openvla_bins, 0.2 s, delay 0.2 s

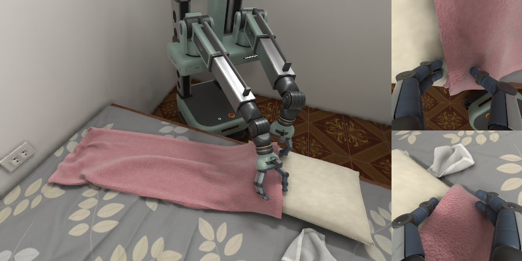R 291 225 719, 25 97 3, -94 25 -23, 69, tips 0 -44 145, 12 43 147, -12 43 147. L 339 84 847, -5 78 62, -93 -26 27, 49, tips 0 33 144, 12 -34 146, -12 -34 146. Camera 775, 1 -69 -73

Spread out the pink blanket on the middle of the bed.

128 128 128 128 128 128 99 128 129 128 128 126 128 128 128 128 127 127 128 128 128 128 59 128 126 128 128 130 128 128 128 128
